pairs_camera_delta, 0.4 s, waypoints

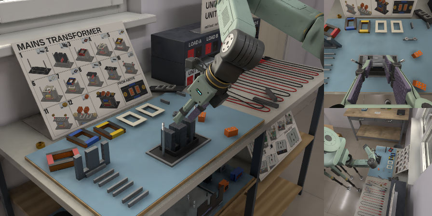R 60 17 858, -43 56 71, 67 -33 67, 36. Base. Camera 512, 0 -90 -44

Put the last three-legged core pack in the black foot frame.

position x=-38 y=-36 z=-34 rotation rx=+0.0 ry=+0.1 rz=+0.0 | base forward=+0 left=+0 turn_left=+0.0
